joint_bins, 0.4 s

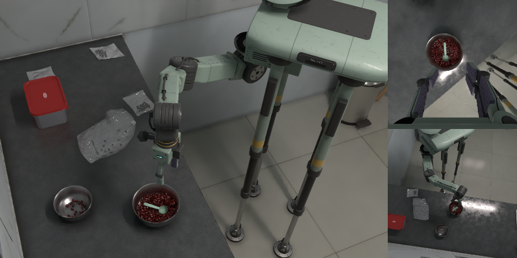R joints -57 111 -77 51 98 -114 -68, 295 611 202, 2 -1 -100, 0 -100 1, 60. Torso joints 582. Camera -44 1352 1325, 22 -62 -75, -93 -38 4

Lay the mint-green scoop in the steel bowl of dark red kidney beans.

done
